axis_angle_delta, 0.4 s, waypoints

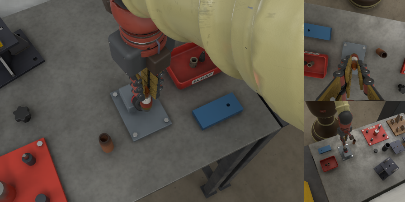R 656 184 168, 0 1 -100, -51 86 1, 12. Camera 366 206 714, 43 -5 -90, -14 -99 -1

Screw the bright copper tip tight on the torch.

position: 0.0 -0.1 0.0; rotation: -0.67 0.62 0.41 0.1; gripper: 2.3
